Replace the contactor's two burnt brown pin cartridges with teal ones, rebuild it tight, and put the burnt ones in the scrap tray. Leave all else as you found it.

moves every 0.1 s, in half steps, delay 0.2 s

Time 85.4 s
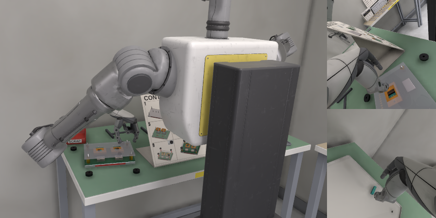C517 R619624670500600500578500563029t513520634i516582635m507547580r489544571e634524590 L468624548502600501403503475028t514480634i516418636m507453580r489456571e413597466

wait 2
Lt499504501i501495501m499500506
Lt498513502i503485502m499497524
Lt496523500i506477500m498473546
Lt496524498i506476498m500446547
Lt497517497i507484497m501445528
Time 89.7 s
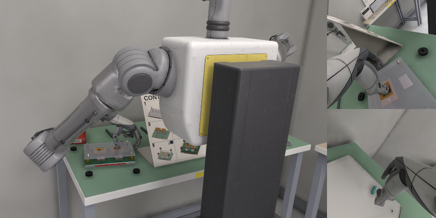C517 R618624670500600500578500563020t515525622i517574623m507547579r489544571e634524590 L468632549502600501403503475056t513485634i526414635m506413635r489457572e415599464

hold
Li500505500m500504500
Li500505500m500504500
Lm500504500
Li500499500m500504500
Lt500499500i500501500m500499500
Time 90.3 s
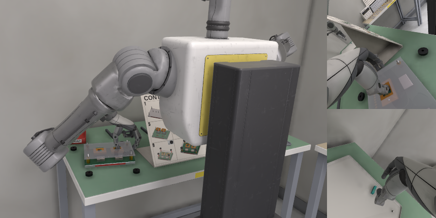C517 R618624670500600500578500563019t516526622i517575623m507547580r489544571e634524590 L468632549502600501403503475050t513485634i526419635m506418635r489457572e415599464

Lt501488499i499506499m500504499r500500499
Lt502472495i499514497m500511496r500500497
Lt504458487i498521494m500520493r500500497
Lt504457485i498523493m500521492r500500497
Lt504456484i497525493m499523492r500500497
Lt504457484r500500497
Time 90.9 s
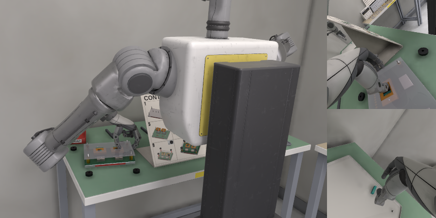C517 R618624670500600500578500563019t516526622i517575623m507547580r489544571e634524590 L468632549502600501403502475042t514480633i526421635m507421634r489457569e415599464

Lt504457484r500500497
Lt504457484r500499497
Lt504457484r500499497
Lt504457484r500499497
L500498497499500499500t504457484e507504507
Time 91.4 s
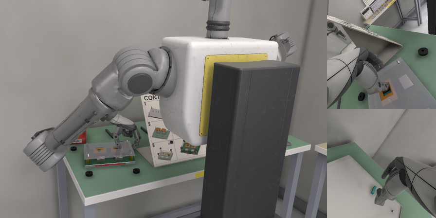C517 R618624670500600500578500563019t516526622i517575623m507547580r489544571e634524590 L468632549502600501403502475041t514479634i525422635m507421635r489456564e415599464

L500496497496500499500t504457484r500499498
L499494499494500500500t504457484
L499494499496500502500t504456484r500498499
L500494497t504456484
Lt504456484
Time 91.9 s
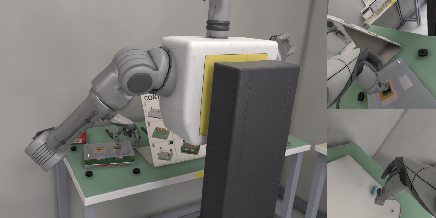C517 R618624670500600500578500563019t516526622i517575623m507547580r489544571e634524590 L468632549503600499403502475041t514479634i525422635m507422635r489455561e416599465

Lt504456484
Lt504456484
Lt504456484
L500494497501500501500t504456484
L501488499t504456483
L500478497t504456483
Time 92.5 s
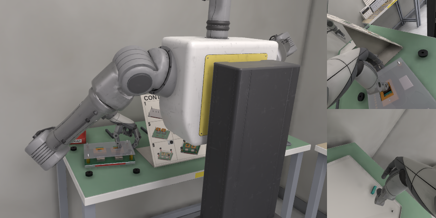C517 R618624670500600500578500563019t516526622i517575623m507547580r489544571e634524590 L468631549502600497403501475041t514480634i525422635m507422635r489453560e416599466

L500474497t504456483
L500468497t504456483
L501468499t504456483
L499478499t504456483
Lt504456483
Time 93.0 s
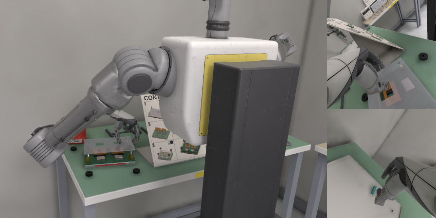C517 R618624670500600500578500563019t516526622i517575623m507547580r489544571e634524590 L468625549502600498403501475041t514480634i525422635m507422635r489453560e414597467

Lt504456483
L500498497500500503500t504456483
Lt504456483
Lt504456483
L499498499t504456483
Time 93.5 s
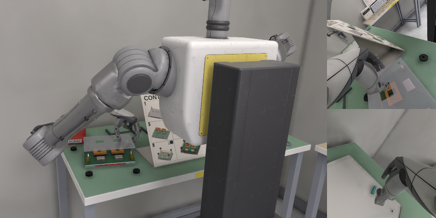C517 R618624670500600500578500563019t516526622i517575623m507547580r489544571e634524590 L468624549501600498403500475041t514480634i525422635m507422635r489453560e413596468

L495494512t504456483m499521492
L490492529500498500500t504456483
L481492553500494500500t504456483
L476494573500492500500t504456483
L472496586501492501500t504456483
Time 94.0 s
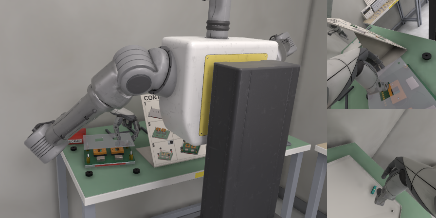C517 R618624670500600500578500563019t516526622i517575623m507547580r489544571e634524590 L467623552501600498403500474041t514480634i525422635m506422635r489453560e414595470

L473498587501492501500t504456483
L478498589501492501500t504456483
R498496496 L486496588501490501500t503456483
L498496591503490503500t503456483
L505496592503490503500t503456483
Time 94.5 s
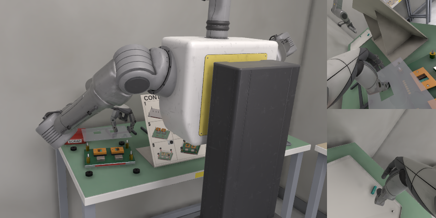C517 R618624670500600500578500563019t516526622i517575623m507547580r489544571e634524590 L460623576501600497406500467041t514480634i525422635m506422635r489453560e416591486

L515496590503490503500t503456483
L523496587501490501500t503456483
L531498584503492500500t503456483
L533502582504492501500t503456483
L531512575503492503500t503456483
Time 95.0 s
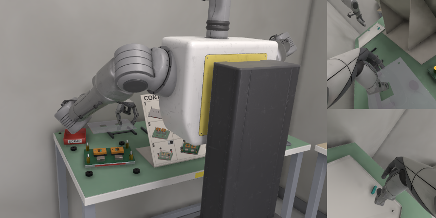C517 R618624670500600500578500563019t516526622i517575623m507547580r489544571e634524590 L463623597501600497408500460041t514480634i525422635m506422635r489453560e425585506

L529522565503492503500t503456483
L520534543t503456483
L509542522t503456483
L503544506t503456483
L501542499501498501500t503456483
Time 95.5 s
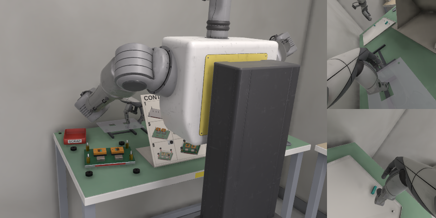C517 R618624670500600500578500563019t516526622i517575623m507547580r489544571e634524590 L470629616501600498411500454041t514480634i525422635m506422635r489453560e439579521

L501536496t503456483
L498530496t503456483
L500516497t503456483
L500506497t502456483
Lt502456483
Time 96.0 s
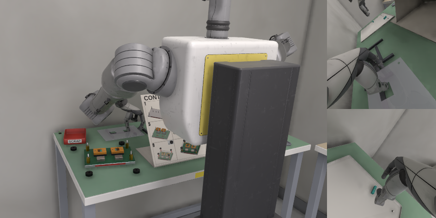C517 R618624670500600500578500563019t516526622i517575623m507547580r489544571e634524590 L470639617501600498411500454041t514479634i525422635m506422635r489453560e443581522

Lt502456483
L500498497t502456483
Lt502456484m500521493
Lt502456484
Lt502456483
Lt502456483
L500496497t502456483
Lt502456483
Lt502456483
Lt502456483
L500498494t501466490i498518496m500516495
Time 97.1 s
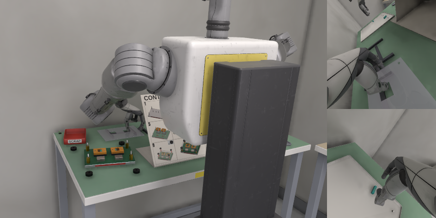C517 R618624670500600500578500563019t516526622i517575623m507547580r489544571e634524590 L470639617501600499411500454041t514480634i525422635m507422635r489453560e443581522

Lt500488498i500506499m500506499
Lt500501500i500499500m499500500
Lm499500500
Lm500499500
Lt500499500i500499500m500499500
Lt500502500i500497500m500497500
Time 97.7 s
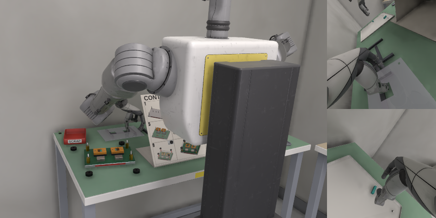C517 R618624670500600500578500563019t516526622i517575623m507547580r489544571e634524590 L470639617501600499411500454045t513482634i526421635m507421635r489453560e443582522

Lt499506500i500493500m500493500r500501503
Li500493500m500492500r500503506
Lt500502500i500496500m500496500r500503507
L500496497t500499500r500502507
L498490496t500498500m500501500
L498482496r500500503
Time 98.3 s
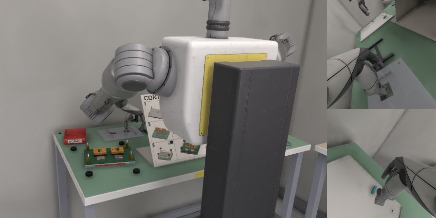C517 R618624670500600500578500563019t516526622i517575623m507547580r489544571e634524590 L470639617501600498411500454058t512487634i526413635m507412635r489456567e443582522

L500468494t500499500
L498456496r500500501
L498458496
L500468497
hold
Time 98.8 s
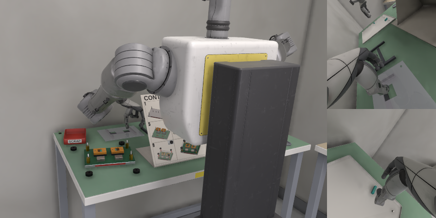C517 R618624670500600500578500563019t516526622i517575623m507547580r489544571e634524590 L470632617500600499411500454056t513486634i526413635m507413635r489457571e441580521

L500492497
hold
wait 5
L500496494
hold
hold
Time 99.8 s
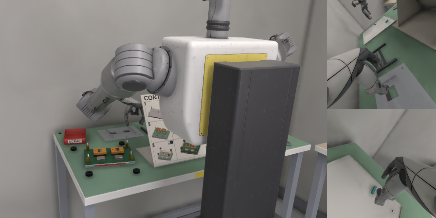C517 R618624670500600500578500563019t516526622i517575623m507547580r489544571e634524590 L470629617501600498411500454056t513486634i526413635m507413635r489457571e440579521

hold
Li500499500m500501500
Lt499505501i498493501m499511497
L500498497t498514501i495483501m499531477
Lt496521500i493479500m500537456
Lt497519498i493483497m501524457
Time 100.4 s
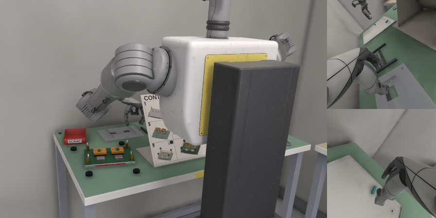C517 R618624670500600500578500563019t516526622i517575623m507547580r489544571e634524590 L470629616501600498411500454057t512487634i525411636m506416635r489457571e440580521

Li495491498m501509473
Lm501501488
Lm500501493
hold
hold
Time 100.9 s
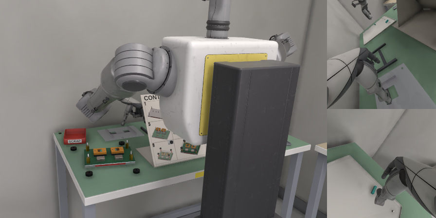C517 R618624670500600500578500563019t516526622i517575623m507547580r489544571e634524590 L470629617501600498411500454073t509510633i516387634m507453585r489457571e440579521

hold
L497486489501496499500t501495501i500506501
L492474476501490499500t501492501i500510501
L478472450500476500500t502489501i500512501
L469478425500462500500t502489500i500510500
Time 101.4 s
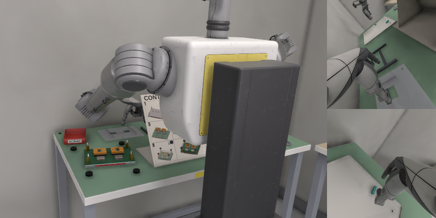C517 R618624670500600500578500563019t516526622i517575623m507547580r489544571e634524590 L470628616501600499412500452069t509507633i516392635m506453580r489457571e439580520

L463490405500452500500t502490499i500510498
L461496398500448500500t502490495i500510494
L459500394500446500500t502490492i500510491
L458500395500446500500t503490490i500508492
L459502397499446499500t501496495i500504495
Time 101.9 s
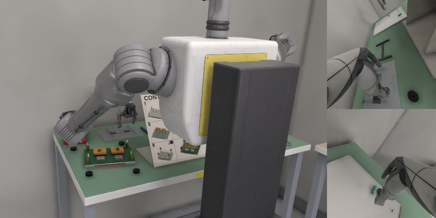C517 R618624670500600500578500563019t516526622i517575623m507547580r489544571e634524590 L462624595501600500436500423042t512490631i516410631m506453580r489457571e427593498

L459500397499446499500t501497496i500503497
L458502395497446500500e513546400
L458500395499446501500t500498502i501503500
L458502395499446501500t500488501i502513497m500500497r500500498
L459502397499448501500t500499499i500500499m501500500r500500501
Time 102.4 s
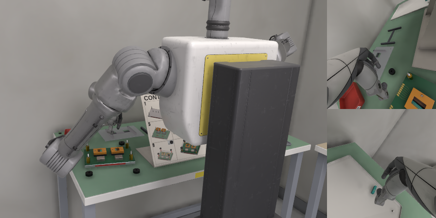C517 R618624670500600500578500563019t516526622i517575623m507547580r489544571e634524590 L451624569501600501479501402030t514482623i516418624m506453580r489457571e425607468

L463512405497452500500i499496500m500500501r500500501
L467522421497458500500r500500501
L478532447496472502500
L486532471497486503500
L494522489499494501500
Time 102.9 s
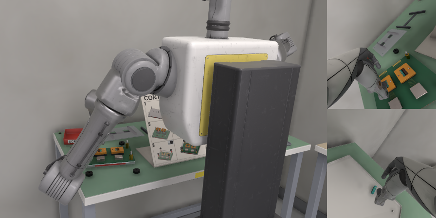C517 R618624670500600500578500563019t516526622i517575623m507547580r489544571e633524590 L443626548501600501518501402028t515480622i516418623m507453580r489457572e432614444

hold
hold
hold
L498510496
L498520496
L500524497
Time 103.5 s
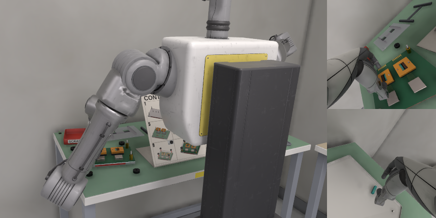C517 R618624670500600500578500563019t516526622i517575623m507547580r489544571e633524590 L441631544500600500525500403029t515481622i516418624m507453581r489457571e435616440

L500522497
L500514497
hold
hold
hold
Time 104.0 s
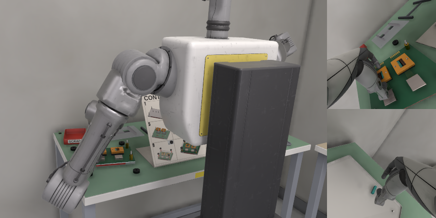C517 R618624670500600500578500563019t516526622i517575623m507547580r489544571e633524590 L441636544500600500525500403029t515481622i516418624m507453581r489457571e437617438

Lt501496500i501504500
Lt501495500i501505500
Lt501495500i501505500
Lt500496500i500505500
Lt500499500i500502500
Lt500496499i500505498m500500498r500500498
Lt500496499m500500496r500500497
L500498497t500495499i501505499r500500497
